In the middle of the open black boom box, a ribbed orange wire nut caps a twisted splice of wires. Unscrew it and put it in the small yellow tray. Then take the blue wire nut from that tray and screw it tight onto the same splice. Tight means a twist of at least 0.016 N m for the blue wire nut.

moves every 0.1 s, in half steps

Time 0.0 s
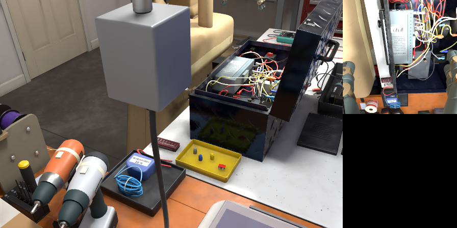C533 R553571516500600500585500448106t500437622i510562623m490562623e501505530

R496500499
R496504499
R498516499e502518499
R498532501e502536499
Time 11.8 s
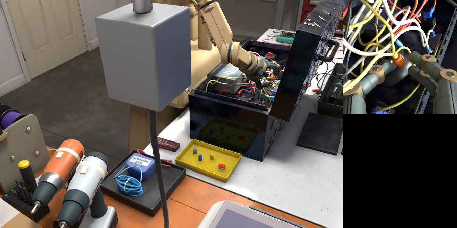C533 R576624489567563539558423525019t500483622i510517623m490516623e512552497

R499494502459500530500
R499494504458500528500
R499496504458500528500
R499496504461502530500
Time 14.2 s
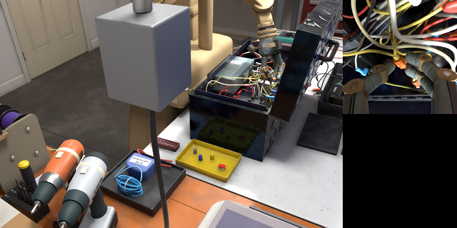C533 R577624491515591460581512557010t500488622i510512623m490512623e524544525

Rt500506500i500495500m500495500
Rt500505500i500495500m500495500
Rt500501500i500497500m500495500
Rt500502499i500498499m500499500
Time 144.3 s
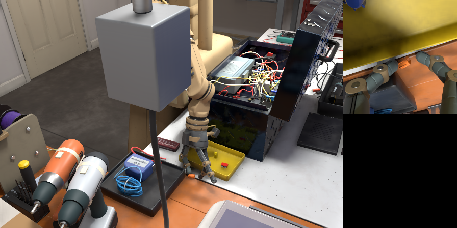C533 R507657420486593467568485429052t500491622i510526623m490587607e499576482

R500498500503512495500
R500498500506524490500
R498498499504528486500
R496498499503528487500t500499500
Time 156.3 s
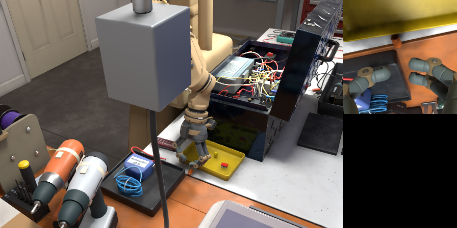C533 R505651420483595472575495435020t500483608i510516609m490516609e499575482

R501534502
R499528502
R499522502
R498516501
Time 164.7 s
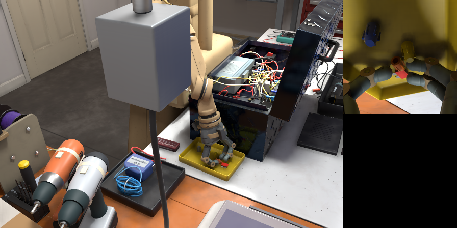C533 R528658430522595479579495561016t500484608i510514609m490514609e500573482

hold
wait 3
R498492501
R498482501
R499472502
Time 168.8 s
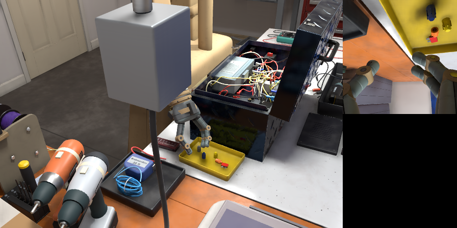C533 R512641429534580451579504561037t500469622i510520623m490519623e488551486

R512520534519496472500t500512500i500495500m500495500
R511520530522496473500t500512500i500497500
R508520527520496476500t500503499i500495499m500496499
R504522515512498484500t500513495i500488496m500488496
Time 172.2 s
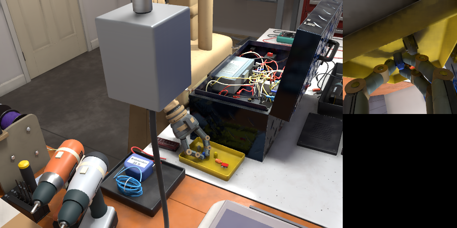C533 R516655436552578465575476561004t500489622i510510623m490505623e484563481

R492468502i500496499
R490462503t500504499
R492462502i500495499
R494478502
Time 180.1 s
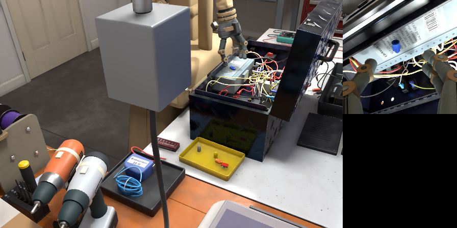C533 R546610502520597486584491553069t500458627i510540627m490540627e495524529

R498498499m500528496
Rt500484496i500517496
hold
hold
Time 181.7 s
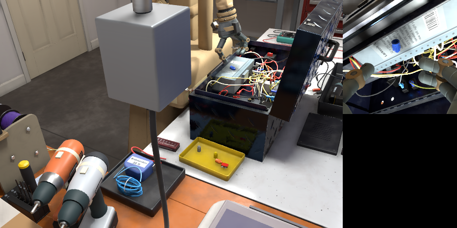C533 R546610502520597486584491553047t500464614i510525609m490526610e495524529

Rt500509492i500495499m500489499
Rt500507496i500495500m500494500
Rt500505499i500495500m500495500
Rt500505500i500495500m500497500
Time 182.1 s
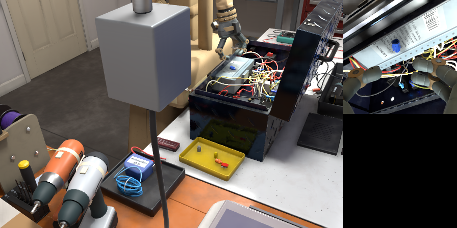C533 R546610502520597486584491553031t500473608i510519609m490518610e495524529

Rt500508500
hold
Rt500505500
Rt500504500
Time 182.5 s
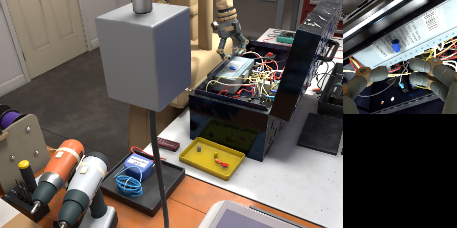C533 R546610502520597486584491553022t500480609i510517609m490517609e495524529

Rt500502498i500497499m500497499
Rt500501500i500500501m500500499
Rt500501500i500501500m500501500
Ri500501500m500501500
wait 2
R497514497490508503500
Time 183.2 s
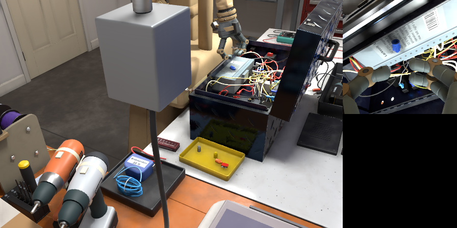C533 R546610502519597485585492553020t500482608i510516609m490516609e495524529

R497530497481516507500
R499532498481516505500
R501528496482514503500
R499524496488510503500
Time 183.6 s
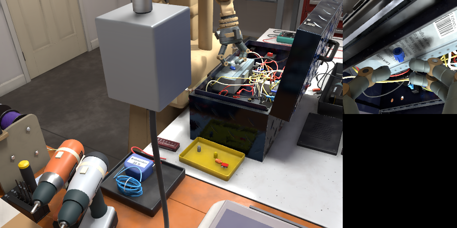C533 R547617501513594469590502543020t500483608i510516609m490516609e501526529

R498518499494504502500
R496514499
R496512501
R498508501
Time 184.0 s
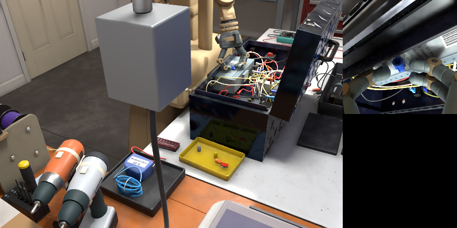C533 R547620501512594468590503543020t500483608i510516608m490516609e504528529

hold
Ri500501501
R496500499i500501502
Rt500503500i500499502m500498500
Rt500505500i500496501m500495500
hold
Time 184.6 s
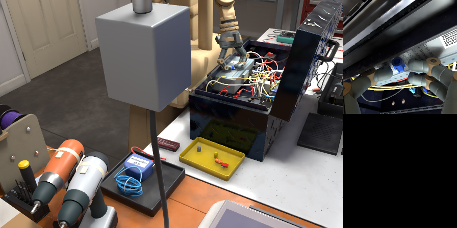C533 R547620501512594468590503543016t500485608i510515608m490515609e504528529

Rt500504500i500496501m500495500
Rt500503500i500496501m500495500
Rt500503500i500496501m500495500
Rt500503500i500496501m500495500
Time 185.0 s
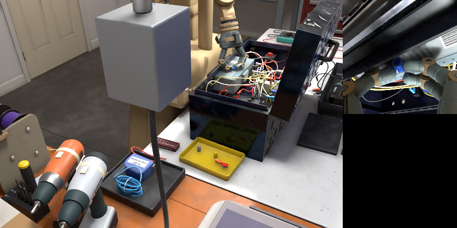C533 R547620501512594468590503543006t500489608i510510608m490509609e504528529

Rt500504500i500496501m500495500
Rt500504500i500496501m500495500
R498494499t500500499i500499500m500500499
R498488499t500502498i500498499m500500499
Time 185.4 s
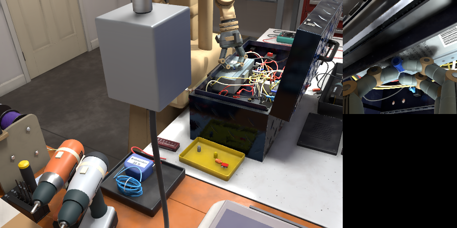C533 R547620501512594468590503543002t500491609i510509610m490505609e504527529

R498484499t500501497
R496482499t500503499i500497499m500499500
R496482499t500502499
R498484499i500497499
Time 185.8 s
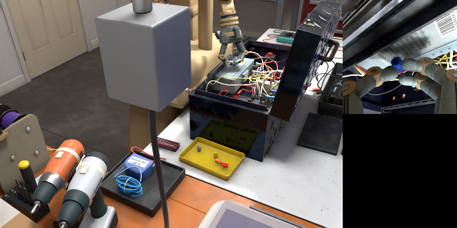C533 R546616501512594468590503543002t500491609i510509609m490504608e502526530

R498490501
hold
hold
R498500499
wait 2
R512498492512496490500
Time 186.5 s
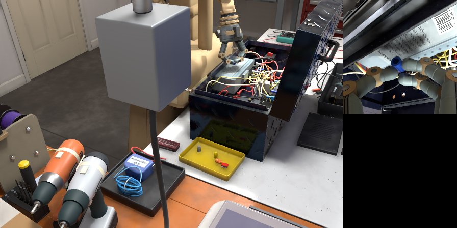C533 R547615501512594468590503543002t500491609i510509609m490504608e501526530

R529496486522492481500
R536496481523490477500
R536496481522490475500
R534494480524490475500
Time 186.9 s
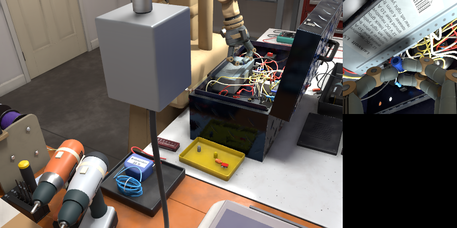C533 R555615498528595485586482547002t500491609i510509609m490504608e501527525

R534496480525488476500i500496498
R536496481525488476500t500503499m500499500
R537496483524488475500i500496497
R537494483522490475500t500503498i500495497
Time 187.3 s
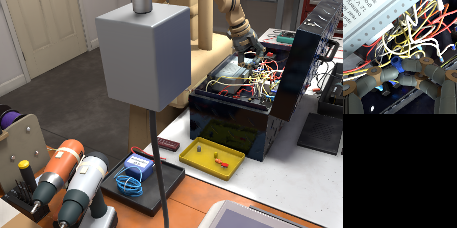C533 R563614494544590506577459548001t500491609i510508609m490504608e504531517

R538496481522490475500
R547510476517492481500t500503498
R554526470513494486500
R547534476506496492500
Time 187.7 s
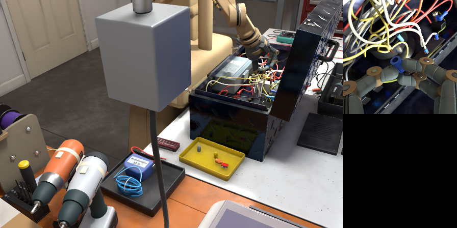C533 R574616490555581521568442546000t500491609i510508609m490503608e511540507

R533536484
R517532495
R507526502
R501520504
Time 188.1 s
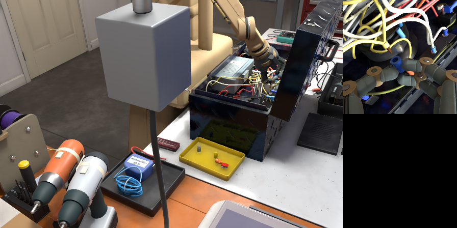C533 R580623488556580522567441546000t500491609i510508609m490503608e515546504

R499516502t500502499i500496498
R498510501
hold
hold
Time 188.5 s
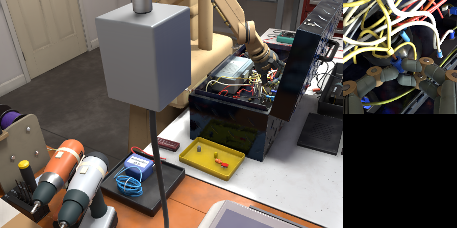C533 R580626488556580522567441546000t500491609i510508609m490503608e516548504

hold
R499496502501498502500
R497494503504496505500
R497496503506494507500
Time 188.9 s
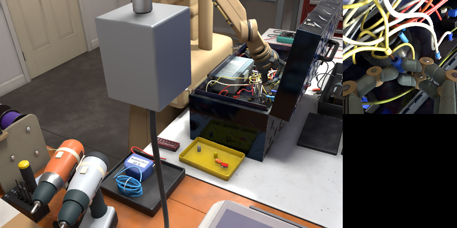C533 R580625489553581524567442546000t500491609i510508609m490503608e516548504

R494500502507494509500
R494500502507494510500
R494500502507496510500
R496500501504498507500
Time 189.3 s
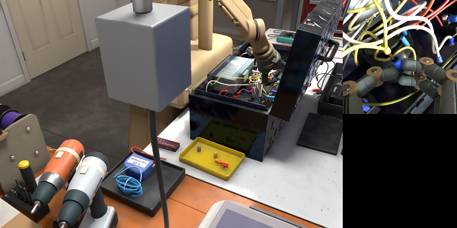C533 R579625489546584530570445546000t500491609i510508609m490503608e518551503

R496500501
hold
hold
R499500498
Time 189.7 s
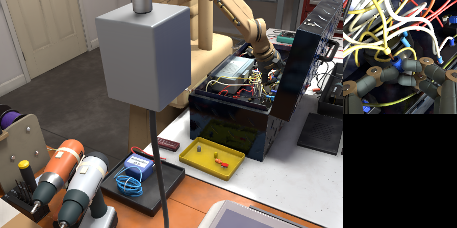C533 R579625489545584530570445546000t500491609i510508609m490503608e518551503

R503500495
R503502495502498501500
R499504498504496505500
R498504499504498507500
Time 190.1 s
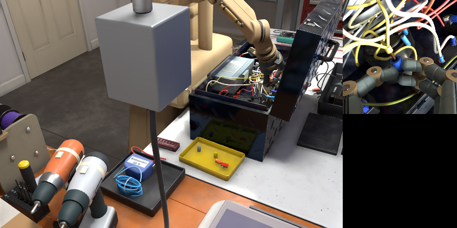C533 R580626489543584533571447546000t500491609i510508609m490503608e519554502

R498502499
hold
R498502501501500502500
Ri500496497
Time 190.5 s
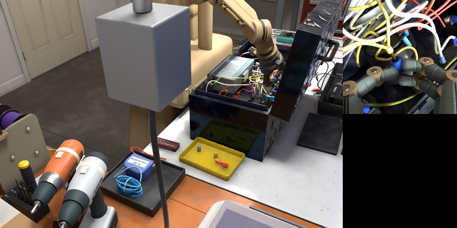C533 R580626489541585533572447546000t500491609i510508609m490503608e519555502

Rt500503498i500495497
hold
hold
R496502501502500501500
R494502502
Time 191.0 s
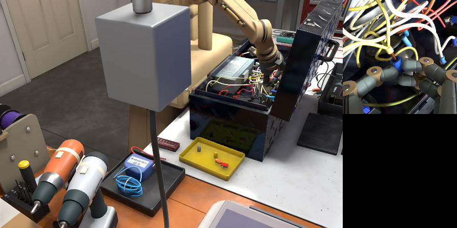C533 R580626489541585534572447546000t500491609i510508609m490503608e520556501

R494502502
R495500504501500502500t500504498i500497499m500499500
R495500504501500504500t500503498m500500501
R494500502
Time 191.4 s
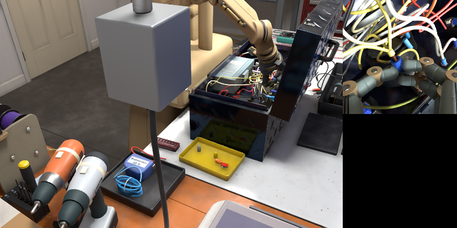C533 R579626489539585534573448545000t500491609i510509609m490503608e520555502

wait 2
Rm500500499
hold
R496498501499498498500
R495498504
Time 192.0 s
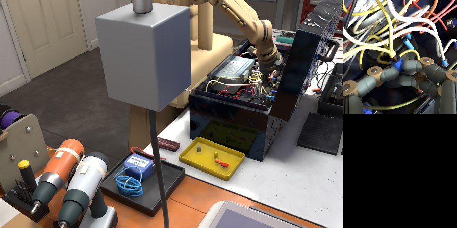C533 R579626489539585534572448546000t500491609i510509609m490503608e519555502

R493500504
R493500504
R492498502
R494498502498500501500
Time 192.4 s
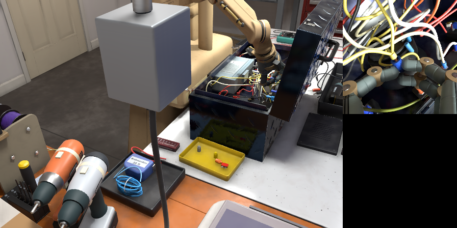C533 R578626490539585534572448546000t500491609i510509609m490503608e519554502

R496500501488500508500
R496498501479500514500
R498498501475500515500
R498498501473500516500
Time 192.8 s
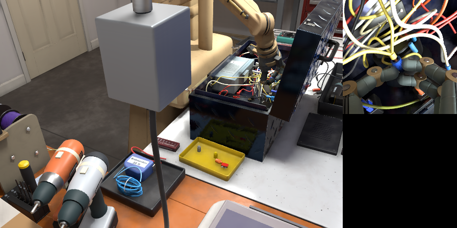C533 R578626490532592523576461552000t500491609i510509609m490503608e520551506

R496498501473500516500
R498498501473500516500
R499498502473500516500
R499498502473500516500
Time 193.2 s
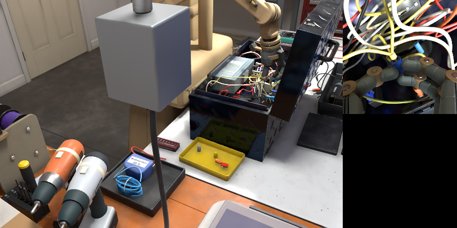C533 R578626490521598503579481558000t500491609i510509609m490503608e523549512

R498498501473500516500
R498498501473500516500
R497500503473502516500
R499500502475502515500
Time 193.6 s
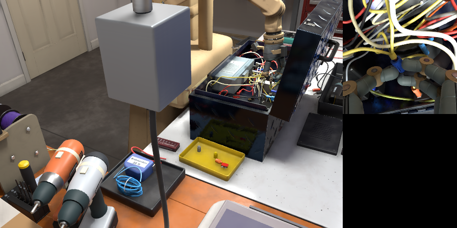C533 R578626490509598483581503559000t500491609i510509609m490503608e526550518

R498500501484500509500
hold
hold
R496498499500500500500
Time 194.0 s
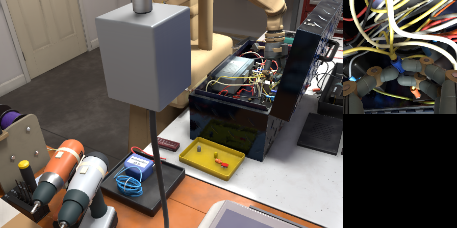C533 R578626490505597475580511559000t500491609i510509609m490504608e527551520

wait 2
Ri500497499
Rt500500499i500499499m500503501
Rt500495500i500504500m500508502
Rt500492500i500507500m500512501
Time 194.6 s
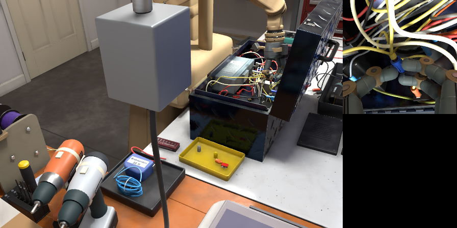C533 R578626490505597475580511559003t500490609i510509609m490506609e527551520

Rt500492500i500508500m500512501
Ri500505500m500510500
Rm500507500
Rm500505500
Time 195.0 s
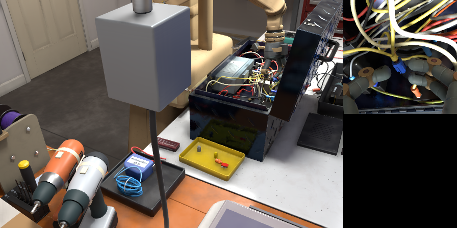C533 R578626490505597475580511559019t500483608i510516609m490516609e527551520

R496496501
R492478502505500495500
R489462505511500487500
R486466502517498481500m500498501
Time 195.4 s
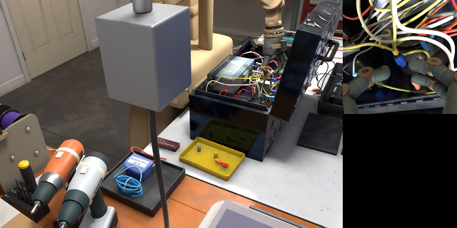C533 R577622490510597479581505559022t500482609i510516609m490519609e524546520

R484480496521498478500t500501500
R485488492520500476500m500497500
R485488492520500476500
R486488494520500476500
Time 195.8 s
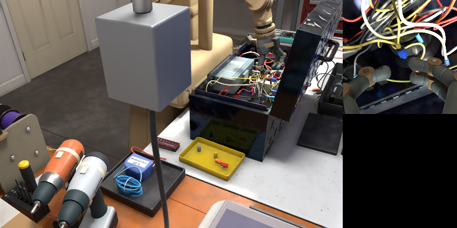C533 R575618490525597492579484559020t500483608i510516609m490517609e517540516

R486488494522498475500
R486488494522498475500
R486490494519500478500
R490492494511500487500
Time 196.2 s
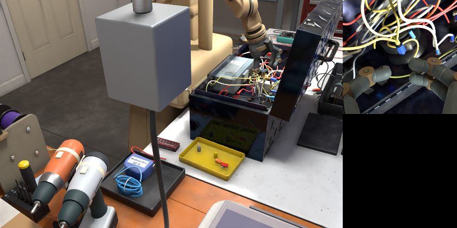C533 R572616489544590509573459554019t500483608i510516609m490517609e511537512

hold
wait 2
Rt500499500
Rt500494505i500505505m500505505
Rt500482513i500520513m500519513
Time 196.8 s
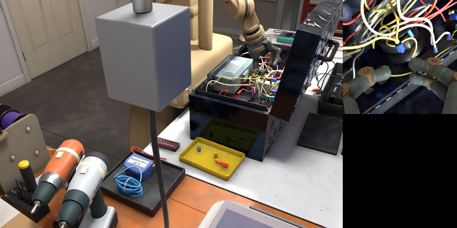C533 R572615488545589511572457554021t500482609i510517610m490517610e510537511

Rt500465515i500536515m500536515
Rt500461509i500541509m500540509
Rt500471502
Rt500484498i500515498m500515498
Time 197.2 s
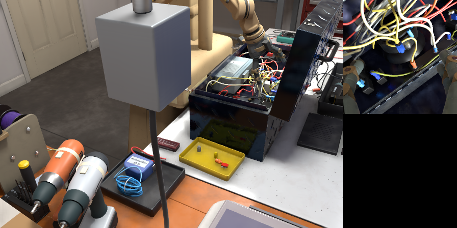C533 R572615488545589511572457554101t500443624i510558625m490557624e510537511

hold
Rt500497499
Rt500502500i500498500m500498500
Rt500508500i500492500m500492500
Rt500512500i500489500m500488500
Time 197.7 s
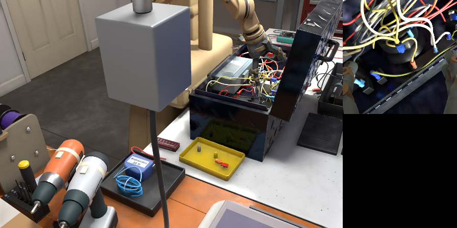C533 R572615488545589511572457554101t500442623i510557624m490557624e510537511

Rt500511499i500490499m500489499
Rt500509499i500490499m500489499
Rt500506500i500490500m500489500
Rt500506500i500488500m500488500
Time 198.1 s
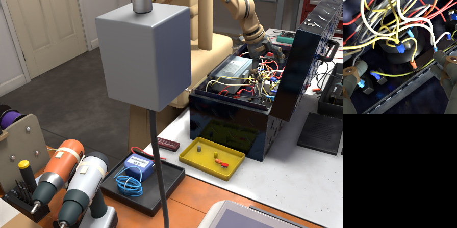C533 R572615488545589511572457554079t500452622i510546623m490545623e510537511

Rt500505500i500488500m500487500
Rt500506500i500489500m500488500
Rt500507500i500488500m500488500
Rt500508500i500488500m500488500
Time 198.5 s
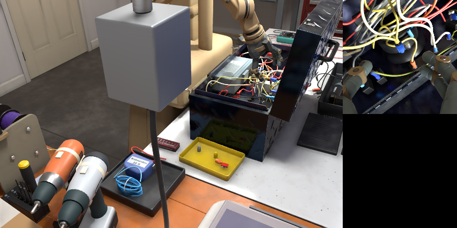C533 R572615488545589511572457554057t500460622i510531623m490530623e510537511

Rt500509500i500488500m500488500
Rt500509500i500488500m500488500
Rt500510500i500493500m500495500
Rt500512500i500494500m500495500
